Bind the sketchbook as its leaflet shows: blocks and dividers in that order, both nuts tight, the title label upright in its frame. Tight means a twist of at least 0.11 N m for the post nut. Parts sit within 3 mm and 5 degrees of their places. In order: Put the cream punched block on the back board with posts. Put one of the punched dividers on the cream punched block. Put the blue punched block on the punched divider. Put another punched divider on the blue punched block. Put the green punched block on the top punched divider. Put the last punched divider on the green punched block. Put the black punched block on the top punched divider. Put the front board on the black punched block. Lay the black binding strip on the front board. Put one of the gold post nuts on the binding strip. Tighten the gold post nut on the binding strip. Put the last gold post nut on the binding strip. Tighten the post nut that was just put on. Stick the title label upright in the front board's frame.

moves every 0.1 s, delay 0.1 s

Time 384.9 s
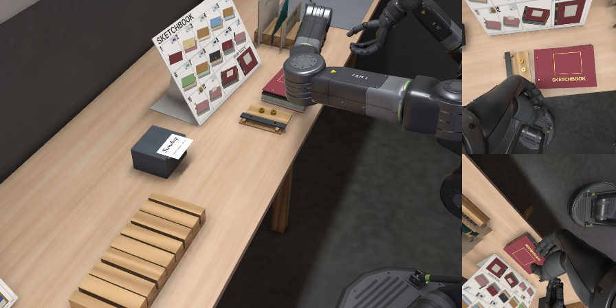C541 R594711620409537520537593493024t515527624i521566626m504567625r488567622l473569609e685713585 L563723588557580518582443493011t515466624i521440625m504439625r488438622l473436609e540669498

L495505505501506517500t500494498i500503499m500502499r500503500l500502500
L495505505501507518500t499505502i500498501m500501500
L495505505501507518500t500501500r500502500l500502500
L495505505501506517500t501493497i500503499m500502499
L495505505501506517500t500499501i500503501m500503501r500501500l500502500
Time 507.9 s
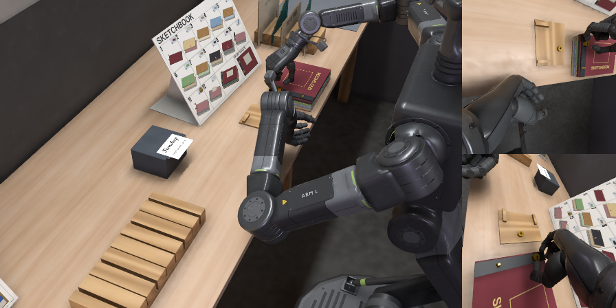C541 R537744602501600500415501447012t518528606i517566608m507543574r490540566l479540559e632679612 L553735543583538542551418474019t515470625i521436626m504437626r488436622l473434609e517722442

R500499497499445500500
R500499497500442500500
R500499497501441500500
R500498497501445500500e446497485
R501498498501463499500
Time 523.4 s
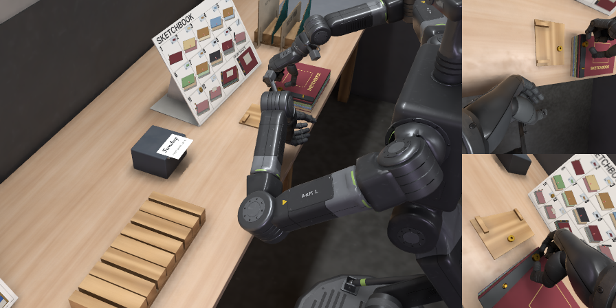C541 R537744601501600500400501491013t517527607i517567607m507543574r490540566l479539560e636677612 L552735543583538542551418474019t515470625i521436626m504437626r488436622l473434609e517722442

R499498499500464501500
R500499498500459500500
R499499497500453500500
R499499497500448500500
R500499497500445500500
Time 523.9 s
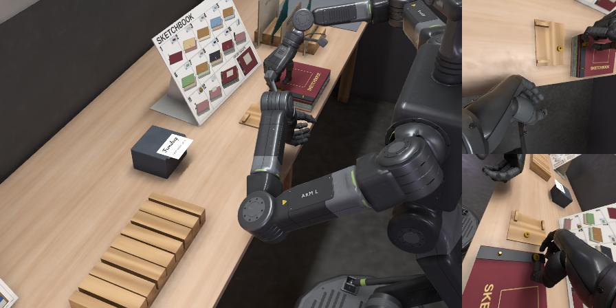C541 R536744601500600501432501426013t517527607i517567607m507543574r490540566l479539560e627680612 L553735543583538542551418474019t515470625i521436626m504437626r488436622l473434609e517722442

R500498497500444500500e448505490
R500499498500447500500
R501498498500461500500
R501499498501479499500
hold
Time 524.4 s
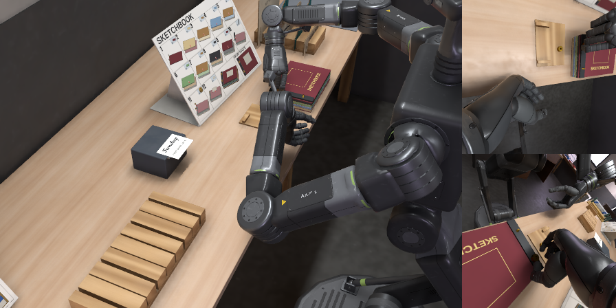C541 R536744601499600499510499401013t517527607i517567607m507543574r490540566l479539560e604684607 L552735543583538542551418474019t515470625i521436626m504437626r488436622l473434609e517722442

R501499500501498499500
hold
hold
hold
hold
R501502498
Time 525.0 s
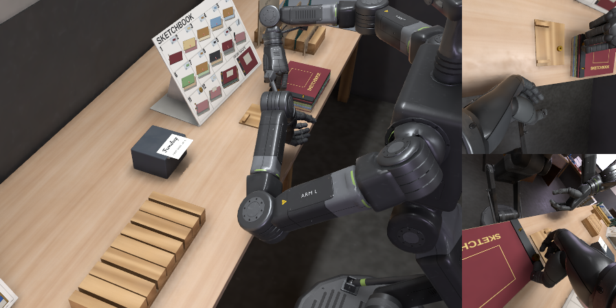C541 R536744601500600500514500401013t517527607i517567607m507543574r490540566l479539560e602684607 L552735543583538542551418474019t515470625i521436626m504437626r488436622l473434609e517722442

R501505498t500503499i500498500r500500499l500500499
R501507498t501502500r499500500l500500499
R501507498500499500500t500503499r500500499
R501504498t501506498i501495498m500500498r500500498l500501498
Rt500499500i500499500m500500501r501500500l500500501
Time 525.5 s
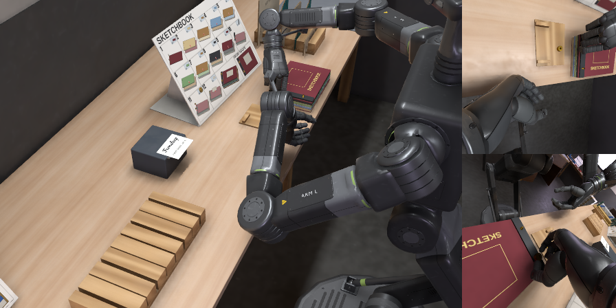C541 R536747601500600500514500401010t517529606i518565607m507543574r490540566l479539559e601685606 L552735543583538542551418474019t515470625i521436626m504437626r488436622l473434609e517722442

Rt500501499i500497499m500500499r500500499l501500500
Rt501504498i501496499m500500497r500501498l500500498
Rt501509497i501492497r500500497l501500497
Rm500500497r500500497
Rt501508497i501493498m500500497r500500497l501501498
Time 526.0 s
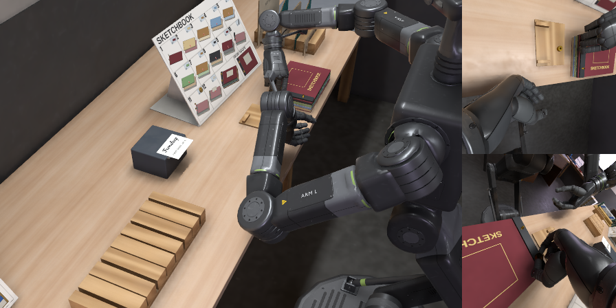C541 R536748601500600500514500401005t518532605i518561606m507543570r490541563l479539557e601685606 L552735543583538542551418474019t515470625i521436626m504437626r488436622l473434609e517722442

R500499498500503501500m500500497r500500497l500500498
R500499498500520501500t501509497m500500497l500500498e518497507
R500499499500538500500i501492496m500500497r500501497l500500498
R501499500500547500500m500500497r500501497l500501498
R501499499500549500500
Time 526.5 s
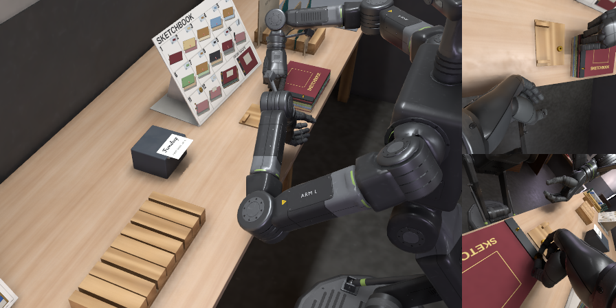C541 R536748601500600500488500401004t518533606i518560607m507543566r490540559l479540554e608684609 L552735543583538542551418474019t515470625i521436626m504437626r488436622l473434609e517722442

R501499499500548500500t501509496m500501498r499501498l500501498e544493507
R501499499500546500500
R501499499500542501500
R501499499500535501500
R501499498500523501500e512491501
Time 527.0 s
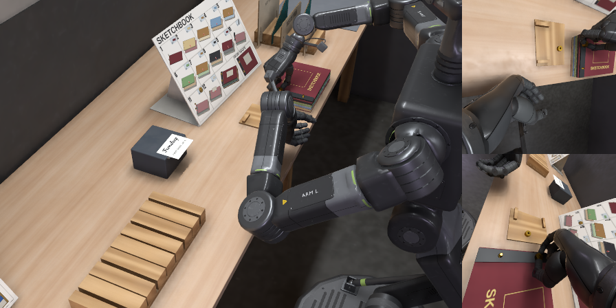C541 R536748601500600500419500442004t516533606i518560607m507544563r490542556l478541551e629681612 L552735543583538542551418474019t515470625i521436626m504437626r488436622l473434609e517722441

R500499498500511500500
hold
R500499499
hold
hold
R500499499501513500500
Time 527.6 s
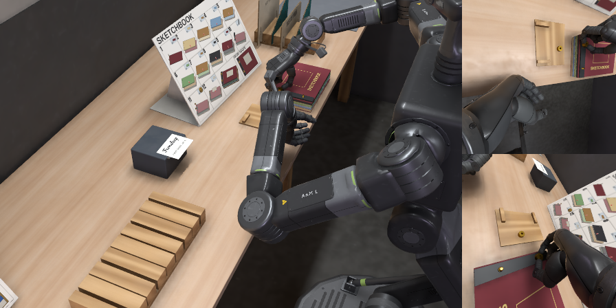C541 R537747601500600500408500461004t515533606i518560607m507544563r490542556l478541551e632679612 L552735543583538542551418474019t515470625i521436626m504437626r488436622l473434609e517722442

R501499499501526500500t504509495i501493496m500501500r500501500l500501500
R501499498500530500500
R501500498500528500500
R501500499500527500500
R501499499500525500500
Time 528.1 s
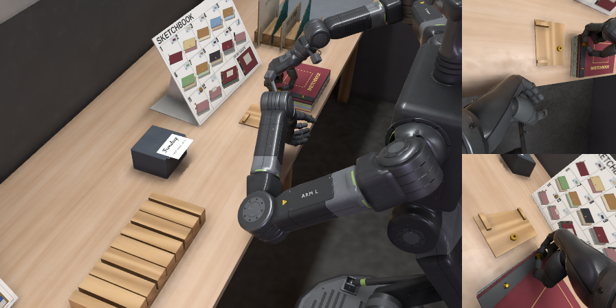C541 R537748601500600500400500497005t516533606i518561607m507545563r490543556l478542551e635678612 L553735543583538542551418474019t515470625i521436626m504437626r488436622l473434609e517722442

R501499499501517499500
hold
R500499499500502500500
hold
hold
